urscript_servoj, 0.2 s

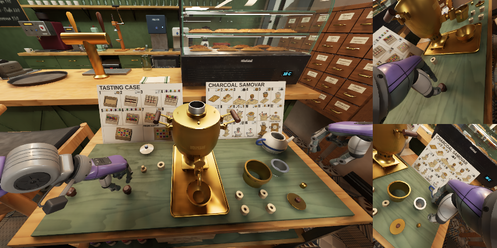R joints 140 113 -95 122 89 -67 3, 373 -446 189, -1 0 -100, 99 12 -1, 32, tips 15 23 124, 24 70 125, 6 70 125, -10 40 66. L joints 113 72 -96 129 71 -44 11, 430 167 76, 0 0 -100, -64 77 0, 8, tips 15 -31 124, 16 -63 126, 7 -44 74, -10 -41 66. Torso joints 345. Base. Head -8 37. Camera 195 -12 478, 79 -11 -60, -14 -99 0
servoj([2.4504, 1.9707, -1.6569, 2.1303, 1.5490, -1.1717, 0.0498]) # right
rq_move(169) # right
set_thumb([0.015, 0.023, 0.124]) # right
set_index([0.024, 0.070, 0.125]) # right
set_middle([0.006, 0.070, 0.125]) # right
set_ring([-0.010, 0.040, 0.066]) # right
servoj([1.9739, 1.2614, -1.6810, 2.2530, 1.2475, -0.7622, 0.1963]) # left
rq_move(234) # left
set_thumb([0.015, -0.031, 0.124]) # left
set_index([0.016, -0.063, 0.126]) # left
set_middle([0.007, -0.044, 0.074]) # left
set_ring([-0.010, -0.041, 0.066]) # left
set_torso([0.345])
set_base([0.000, 0.000, 0.0000])
set_head([-0.1393, 0.6470])

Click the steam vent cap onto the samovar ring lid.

servoj([2.4385, 2.0385, -1.8191, 2.1162, 1.4534, -1.0201, 0.0265]) # right
servoj([1.9725, 1.2607, -1.6821, 2.2521, 1.2454, -0.7613, 0.1968]) # left
rq_move(235) # left
set_middle([0.006, -0.044, 0.074]) # left
set_ring([-0.010, -0.040, 0.065]) # left
